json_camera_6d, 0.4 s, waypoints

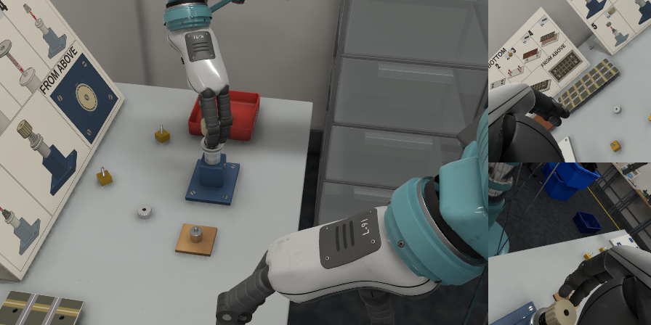R -47 -55 806, -1 75 66, 26 64 -72, 39, tips 15 20 124, 24 74 126, 6 74 125. L 52 129 436, -1 75 66, 100 5 -4, 96, tips 15 12 123, 21 -106 124, 4 -106 125. Base. Camera 614, 1 -75 -66
{"right": {"position": [-0.047, -0.055, 0.806], "rotation": [0.964, -0.165, 0.207, 0.265, 0.641, -0.720], "gripper": 0.039, "thumb": [0.015, 0.020, 0.124], "index": [0.024, 0.074, 0.126], "middle": [0.006, 0.074, 0.125]}, "left": {"position": [0.052, 0.129, 0.436], "rotation": [0.066, -0.662, 0.747, 0.998, 0.052, -0.042], "gripper": 0.096, "thumb": [0.015, 0.012, 0.123], "index": [0.021, -0.106, 0.124], "middle": [0.004, -0.106, 0.125]}, "base": [0.000, 0.000, 0.000]}

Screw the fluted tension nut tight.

{"right": {"position": [-0.048, -0.056, 0.804], "rotation": [0.846, -0.350, 0.403, 0.534, 0.566, -0.628], "gripper": 0.039, "thumb": [0.015, 0.020, 0.124], "index": [0.024, 0.074, 0.126], "middle": [0.006, 0.074, 0.125]}, "left": {"position": [0.052, 0.129, 0.436], "rotation": [0.066, -0.663, 0.746, 0.998, 0.052, -0.042], "gripper": 0.096, "thumb": [0.015, 0.012, 0.123], "index": [0.021, -0.106, 0.124], "middle": [0.004, -0.106, 0.125]}, "base": [0.000, 0.000, 0.000]}
